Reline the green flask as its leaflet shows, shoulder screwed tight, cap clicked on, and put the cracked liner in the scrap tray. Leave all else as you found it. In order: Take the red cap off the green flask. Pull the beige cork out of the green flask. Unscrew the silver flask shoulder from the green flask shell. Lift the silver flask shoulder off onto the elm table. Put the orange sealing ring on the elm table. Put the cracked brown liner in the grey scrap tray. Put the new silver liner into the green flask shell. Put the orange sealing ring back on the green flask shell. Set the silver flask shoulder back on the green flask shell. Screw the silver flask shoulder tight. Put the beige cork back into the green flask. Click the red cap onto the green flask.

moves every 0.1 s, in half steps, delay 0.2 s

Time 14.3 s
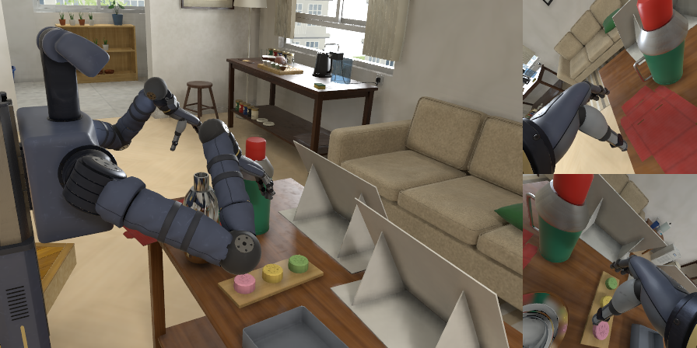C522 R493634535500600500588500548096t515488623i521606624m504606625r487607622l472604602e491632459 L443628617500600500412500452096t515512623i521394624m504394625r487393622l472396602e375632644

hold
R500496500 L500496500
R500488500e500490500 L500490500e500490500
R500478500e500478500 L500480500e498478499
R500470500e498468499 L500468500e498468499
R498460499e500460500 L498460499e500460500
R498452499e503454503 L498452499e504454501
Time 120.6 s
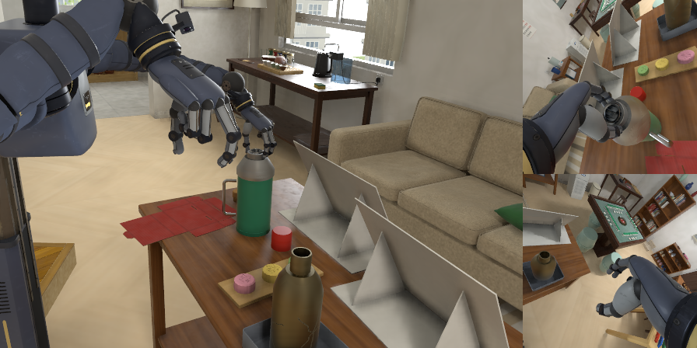C522 R477557408499600500590500456065t515507624i524586626m506586626r490540566l478539560e400548375 L499620587501600501418500558047t516486624i524423625m506425625r490457556l478459551e411562640

L497508503502590501500t501467491i498519496m500516495
L496508502502596501500
L497508503500598503500
L497506503500588503500e571496439
L497506503500562503500t502468492
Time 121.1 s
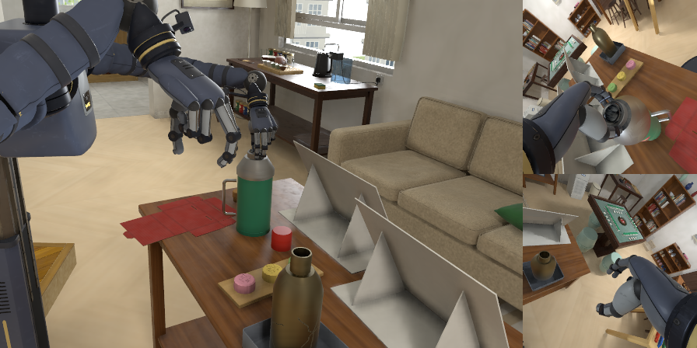C522 R477557408500600500590500456065t515507624i524586626m506586626r490540566l478539560e400548375 L499620586501600500483500599046t515485624i524423625m506425625r490457556l478459551e423566632

L499506504502542501500
L498506506502534501500
L498504506502532501500e526486473
L499504504502532501500
L500506503503538500500
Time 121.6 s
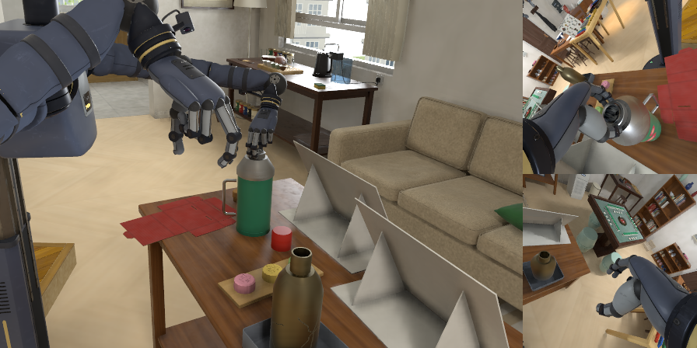C522 R477557408499600500590500456065t515507624i524586626m506586626r490540566l478539560e401549375 L499620586501600499537501593046t515485624i524423625m506425625r490457556l478459551e435565620

L497504503503548500500
L497504503502546501500t501482497i499510499m500509498
L499504504502526501500t500498500i500501500m500501500
Lt500501500i500499500m500499500
Lt500502500i500497500m500498500
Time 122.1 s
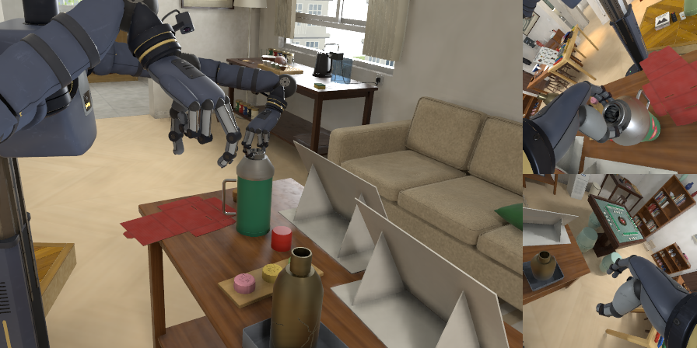C522 R477557408499600500590500456065t515507624i524586626m506586626r490540566l478539560e400548375 L499620586500600499569501573047t515486624i524423625m506424625r490457556l478459551e442563611

L499504504500500500500t500503500i500497500m500497500
Lt501506500i500493500m500493500r500501502l500501501
Lt501512500i500486500m501484500r500503503l500501503
Li500488500m501483499r500502506l501503504
Li499494500m501484499r500501505l501501505
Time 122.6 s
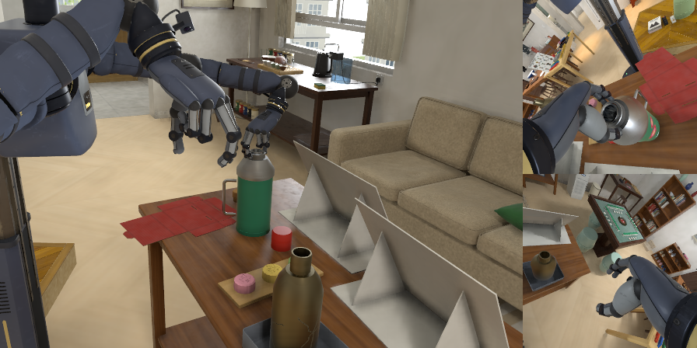C522 R477557408499600500590500456065t515507624i524586626m506586626r490540566l478539560e400548375 L499621587500600499571501571057t515490624i524418625m505419625r490457556l478459551e443563610

Lt500502500m500497500
L500500500500490500500m500503501r500500502l500500502
L500500500500466500500m500505501r500500502l500500502
L500500500500440500500m500503500r500500502e461504554
L499500502500420500500r500500502l501500502
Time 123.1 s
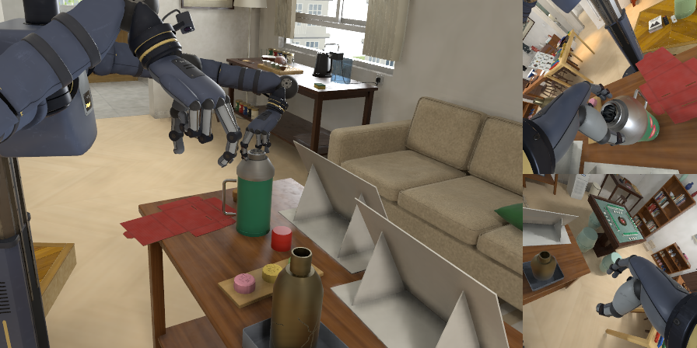C522 R477557408499600500590500456065t515507624i524586626m506586626r490540566l478539560e400548375 L499621587500600500569500573080t515500624i523407626m506404625r490459563l478461557e443563611

L499498502500408500500r500500502
L499498502498402499500e423504577
L500498500500402497500
L498498499500402497500
L498500499498406499500
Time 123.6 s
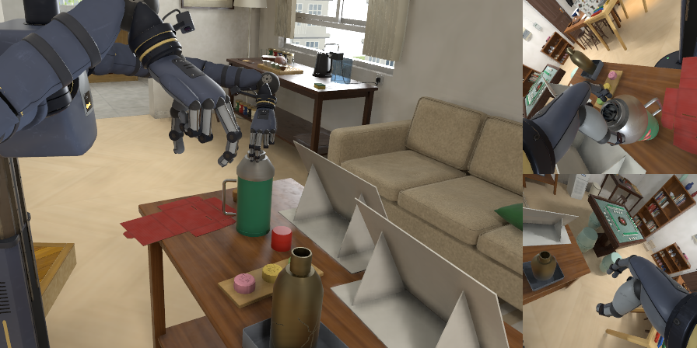C522 R477557408499600500590500456065t515507624i524586626m506586626r490540566l478539560e400548375 L499621587500600501502499600078t515500624i523407626m506407625r490460566l479461559e427565628

L500500500498414499500e452478535
L500498500498422499500
L498500499498428499500
L498500499498430499500
L500500500500430500500
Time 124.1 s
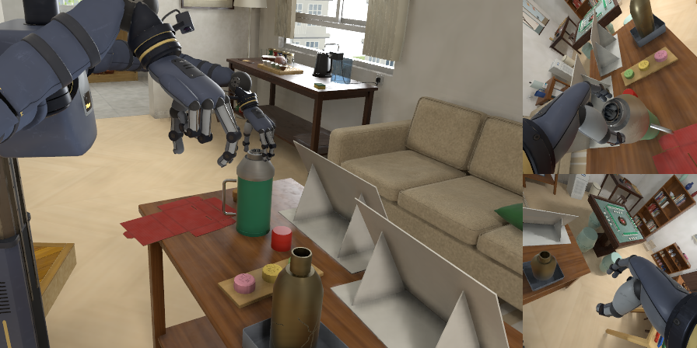C522 R477557408499600500590500456065t515507624i524586626m506586626r490540566l478539560e400548375 L499621587500600501432499573078t515500624i523407626m506407625r490460566l479461559e413560640

L500500500500426500500
L501500498500420500500
L503500500500414500500
L503500500500408500500
L501500498501420498500
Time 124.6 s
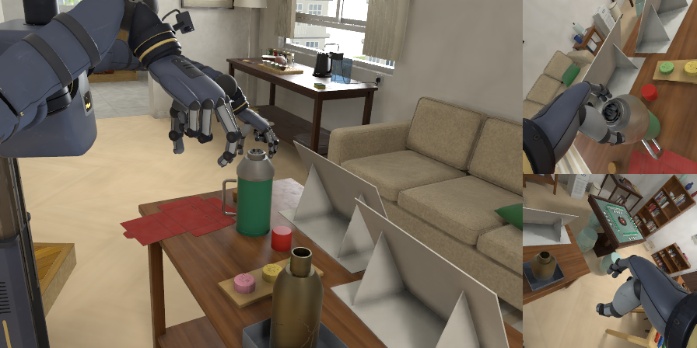C522 R477557408499600500590500456065t515507624i524586626m506586626r490540566l478539560e401548375 L498621587500600500401500514078t515500624i523407626m506407625r490460566l479461559e412561640

L500500500503444500500
L499500502502460501500
L499500502500466503500
L500500500502468501500
L500500500500468500500
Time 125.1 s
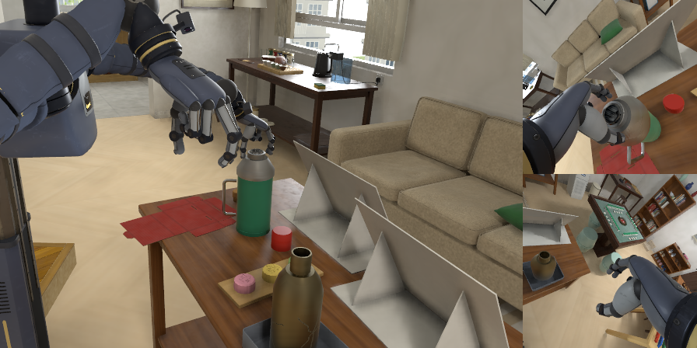C522 R477557408499600500590500456065t515507624i524586626m506586626r490540566l478539560e401548375 L499621587501600500414501449078t515500624i523407626m506407625r490460566l479461559e421566633

L500500500500462500500
L500502500502452501500e533506468
L500502500502460501500
L500500500500482500500
L498500499
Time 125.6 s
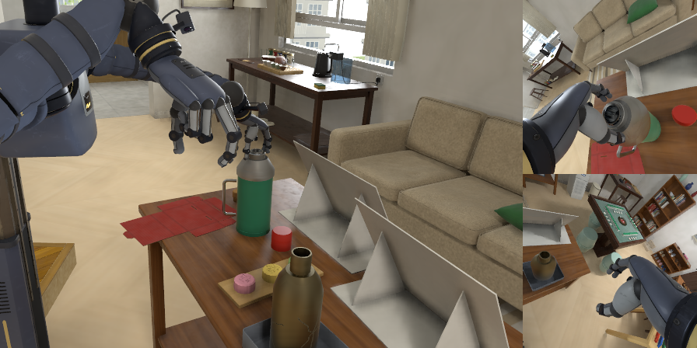C522 R477557408499600500590500456065t515507624i524586626m506586626r490540566l478539560e400548375 L499621587500600500440500420078t515500624i523407626m506407625r490460566l479461559e428568626

L497498500500500500500
L500500500
hold
hold
hold
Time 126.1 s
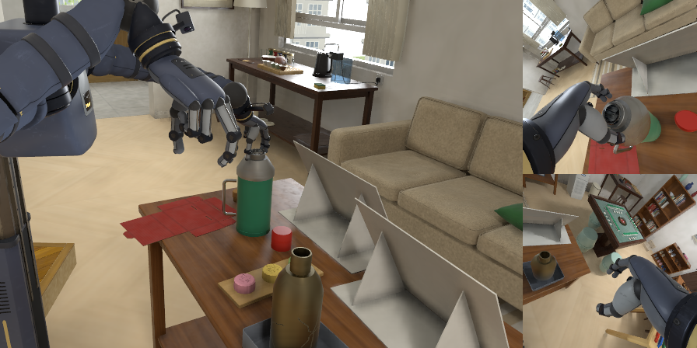C522 R477557408499600500590500456065t515507624i524586626m506586626r490540566l478539560e400548375 L499621587500600500447500415078t515500624i523407626m506407625r490460566l479461559e430569624

L500498497t500495500i500504500m500505500
L501498496t500488500i500511500m500512500
L503498497t500488500i500511500m500512500
Lt500489500i500511500m500512500
Lt500490500i500511500m500511500
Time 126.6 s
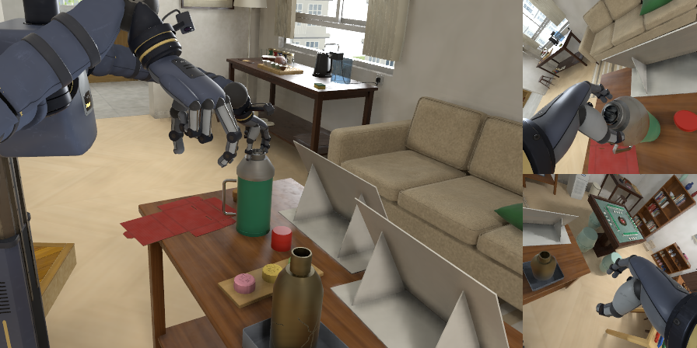C522 R477557408499600500590500456065t515507624i524586626m506586626r490540566l478539560e400548375 L499621586500600500447500415068t515495625i523412626m506412625r490460566l479461559e430569624

L500500500500504500500t499500500i500505500m500505500
L497500500500524500500t500501500i500501500m500501500
L497502500500548500500t501484498i499507499m500507498r500500498l500500499
L498502499499572502500t502467493i499515497m500515495r500500497l500500497
L498502499499590502500t503457487i498521495m500520493e443480551
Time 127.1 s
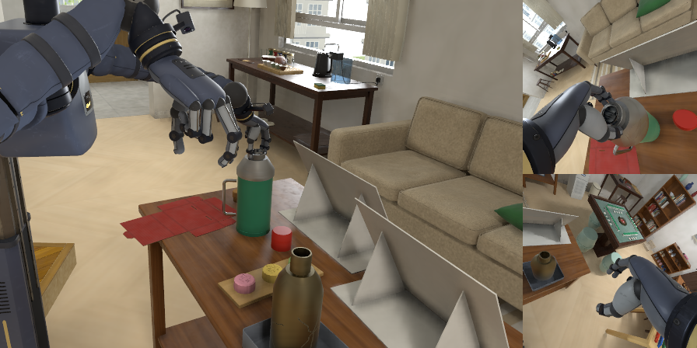C522 R477557408499600500590500456065t515507624i524586626m506586626r490540566l478539560e400548375 L499620586500600501444500417051t515488625i524423626m506422626r490460566l479461559e429568625

L500504500500596500500t503459487r500500497l501499497
L499504502500596500500t503457485i498523494m499523492r500500497e445476542
L499504502497592500500l501499498
L502506501499584502500t503459487m499523493r500500497l500500498e470474522
L500506503499578502500t503462488i498521495m500521493l500500498
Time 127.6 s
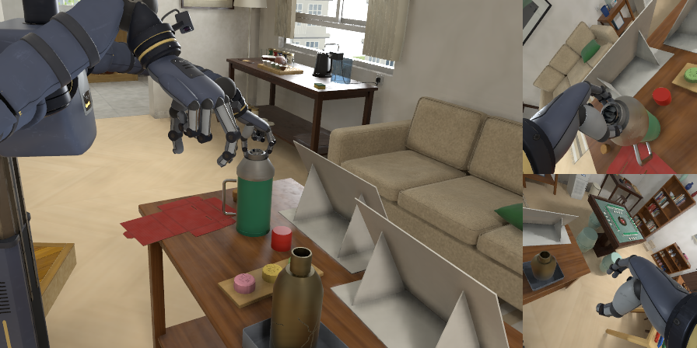C522 R477557408499600500590500456065t515507624i524586626m506586626r490540566l478539560e400548375 L499621586500600501401500486046t516485624i524424625m506423625r490460562l479460555e416563637

L500506503500574500500t502465490i498518496m500519494r500499497l500500498
L500506503500570500500t502470493i498515497m500516496l500499498
L500506503499570502500t501473494i498514497m500514496r500499498
L502506504499570502500t501474495i498513498m500514497r500499498l500499499e523510486
L503504503499574502500t500475495m500513497l500499499
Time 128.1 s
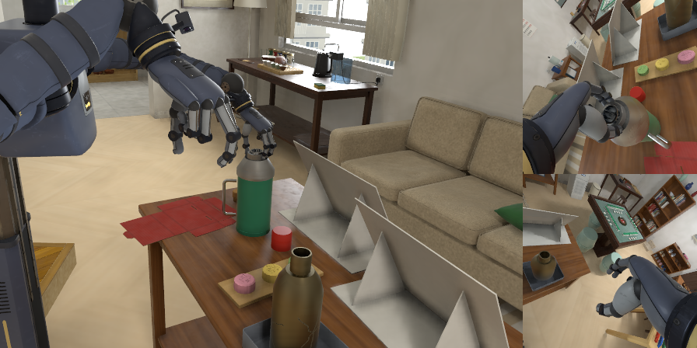C522 R477557408500600500590500456065t515507624i524586626m506586626r490540566l478539560e400548375 L499621586501600501417500556047t516486624i524424625m506424625r490459558l479460552e412559640

L502504504500584500500t500472494i498514497m499514496r499499499e549514468
L502504501499594502500t500468492i498516496m499516495r499499499
L502504501500598503500t500464490i498518496m500518494
L501502498500598503500t501461489i499519496m500519494
L501502496502598501500t501459488i499520496e578496422
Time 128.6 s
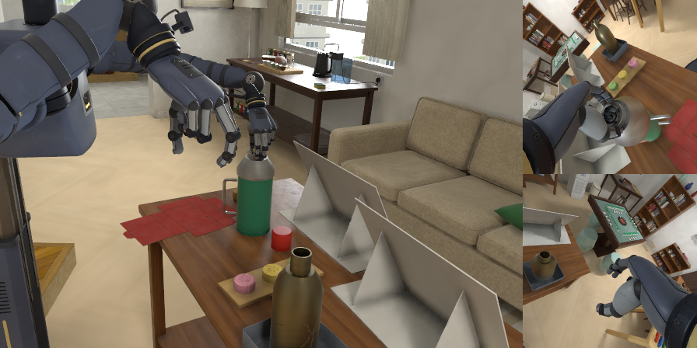C522 R477557408500600500590500456065t515507624i524586626m506586626r490540566l478539560e400549375 L499621586501600500478500598047t517486624i523425625m506424625r490458556l478458551e422562633

L501500496502596501500
L500500497500582503500t500461489i497519496
L500500497500560503500t500473494i498513497m500513496
L498500499502534501500t501492499i500503499m500504499
Lt502501500i501499500m500499500
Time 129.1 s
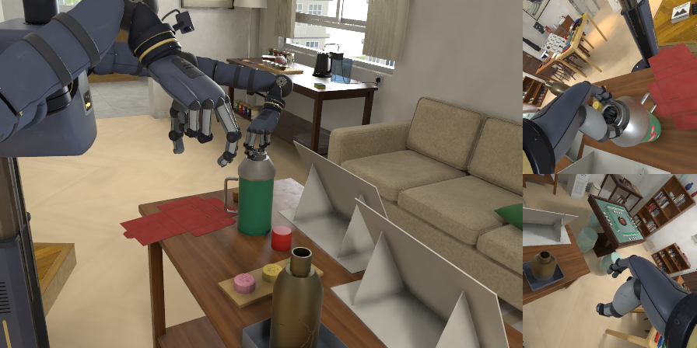C522 R477557408500600500590500456065t515507624i524586626m506586626r490540566l478539560e400548375 L499621586501600500555500584046t516486625i525425625m506424625r490457556l478458551e441562614

Lt501502500i500497500m500498500
Lt501502500i500496500m500497500
Lt501503500i500495500m500496500r500500501
Lt500510500i500488500m500488500r500503503l500501501
Lt499511500i499486500m500486500r500502506l501502505
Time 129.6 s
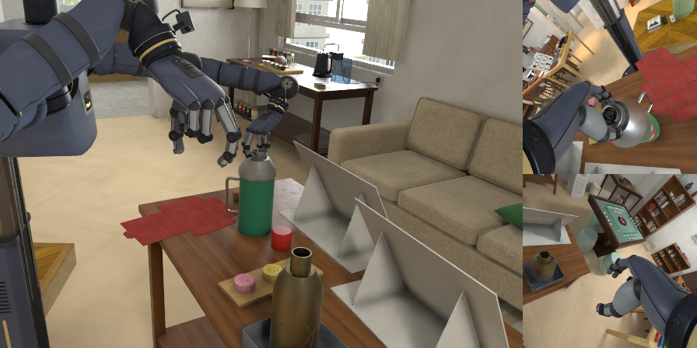C522 R477557408499600500590500456065t515507624i524586626m506586626r490540566l478539560e400548375 L499621586500600500571500570053t516490624i525422625m506422625r490457556l478458551e443562610

Lt499507500r500501504l500502504
Lr500500503l501502504
L500500500500494500500r500500502l501502503
L500500500500472500500l501501503e483500525
L500500500500448500500r500500502
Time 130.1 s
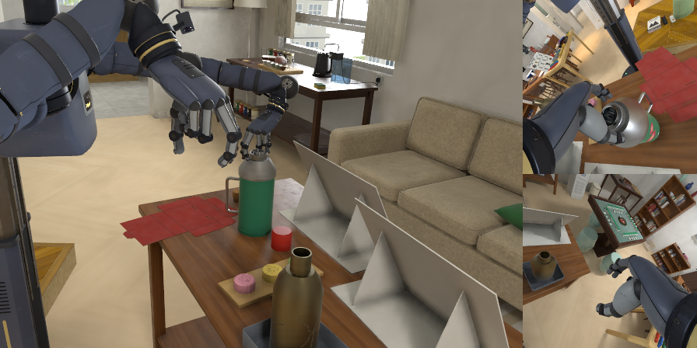C522 R477557408499600500590500456065t515507624i524586626m506586626r490540566l478539560e400548375 L499621586500600500571500570078t515500624i524407625m506407625r490460561l478461555e443562610

L499498502500426500500r500500502e447502568
L499498502498410499500r500500502l500499501
L499500502498404499500r500500502
L499500502498402499500l500499501e423498571
L500500500498402499500
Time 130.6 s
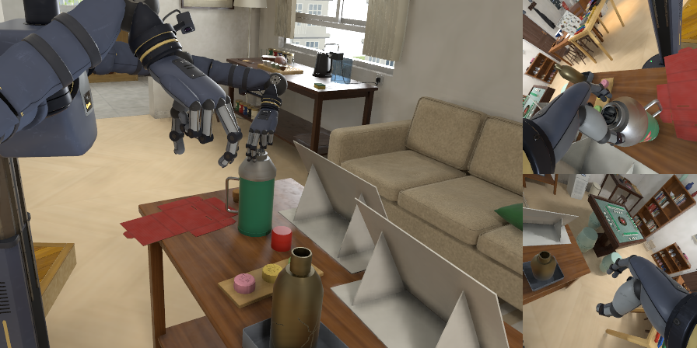C522 R478557408499600500590500456065t515507624i524586626m506586626r490540566l478539560e400548375 L499621586500600501534499594078t515500625i524407625m506407625r490460564l479462558e433563623

L498500499498404499500
L498500499498414499500e449476538
L498498499498424499500
L500498500498428499500
L500500500500430500500
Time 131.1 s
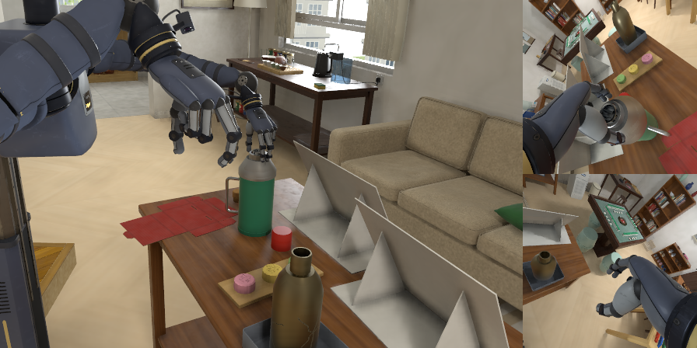C522 R477557408499600500590500456065t515507624i524586626m506586626r490540566l478539560e400548375 L499621586500600501447499585078t515500625i524407625m506407625r490460566l478461559e416559638

L498500499500432500500
L500500500500430500500
L502498501500424500500
L503498500500418500500
L503500500500410500500
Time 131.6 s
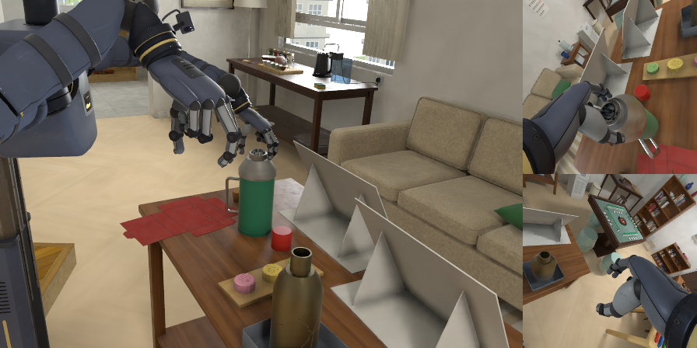C522 R477557408499600500590500456065t515507624i524586626m506586626r490540566l478539560e401548375 L499621586500600501404499528078t515500625i524407625m506407625r490460566l478461559e412556640

L501500498501406498500
L501502498503402500500
L501500498502406501500
L498502499502420501500e553516451
L497502500502438501500
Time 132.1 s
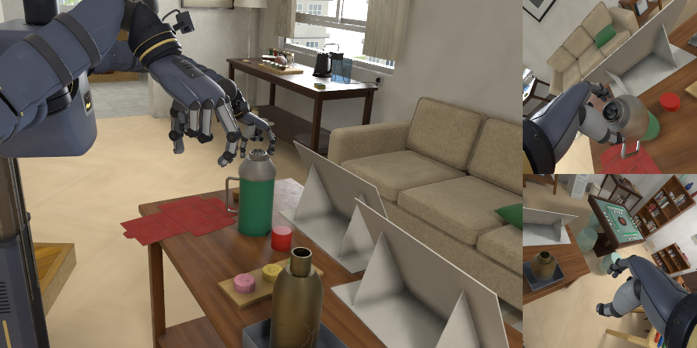C522 R477557408499600500590500456065t515507624i524586626m506586626r490540566l478539560e401548375 L499620586501600500415500447078t515500625i524407625m506407625r490460566l478461559e423562633

L497500500500466503500
hold
hold
hold
L504502498t500496500i500505500m500505500
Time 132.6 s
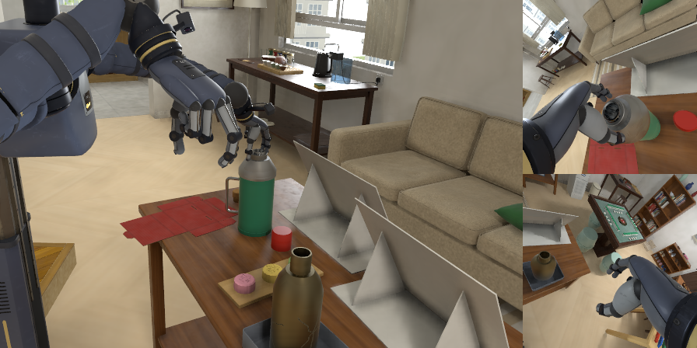C522 R477557408499600500590500456065t515507624i524586626m506586626r490540566l478539560e400548375 L499620586500600500448500415078t515500625i524407625m506407625r490460566l478461559e431565624

L507502498t500489500i500512500m500512500
Lt500489500i500512500m500512500
Lt500489500i500512500m500512500
Lt500490500i500510500m500511500
L500500500500504500500t500490500i500499500m500499500
